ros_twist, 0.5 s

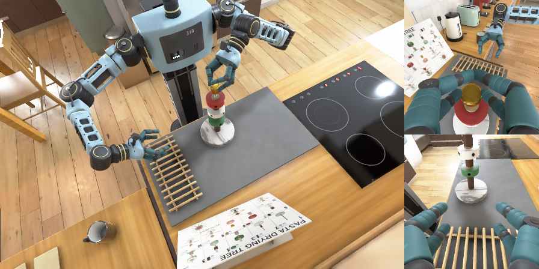R 458 -280 220, -9 86 -50, 100 8 -4, 68, tips 19 -42 131, 19 42 131, -19 42 131, -19 -42 131. L 429 -12 378, 36 -79 -50, -91 -42 0, 0, tips 19 8 126, 19 -3 124, -19 -22 130, -19 21 130. Base. Camera 886 -229 939, -46 14 -88, 44 89 -9

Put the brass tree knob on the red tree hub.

right_twist: {linear: {x: 0.000, y: 0.000, z: 0.000}, angular: {x: 0.00, y: 0.00, z: 0.00}}
right_gripper: {position: 0.069}
right_thumb: {thumb_x: 0.000, thumb_y: 0.000, thumb_z: 0.000}
right_index: {index_x: 0.000, index_y: 0.000, index_z: 0.000}
right_middle: {middle_x: 0.000, middle_y: 0.000, middle_z: 0.000}
right_ring: {ring_x: 0.000, ring_y: 0.000, ring_z: 0.000}
left_twist: {linear: {x: -0.002, y: -0.001, z: -0.021}, angular: {x: 0.00, y: 0.00, z: 0.00}}
left_gripper: {position: 0.000}
left_thumb: {thumb_x: 0.000, thumb_y: 0.000, thumb_z: 0.000}
left_index: {index_x: 0.000, index_y: 0.000, index_z: 0.000}
left_middle: {middle_x: 0.000, middle_y: 0.000, middle_z: 0.000}
left_ring: {ring_x: 0.000, ring_y: 0.000, ring_z: 0.000}
cmd_vel: {linear: {x: 0.000, y: 0.000}, angular: {z: 0.000}}
